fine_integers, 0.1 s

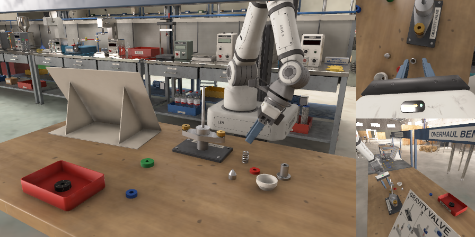R 446 173 81, 23 -44 -87, -95 -29 -11, 36. Base. Camera 1275 421 420, -81 -50 -31, -52 85 -1
44582,17333,8061,22546,-17293,6914,3568,0,0,0

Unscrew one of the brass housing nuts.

44588,16993,8673,21717,-19215,5959,3568,18,2,-2
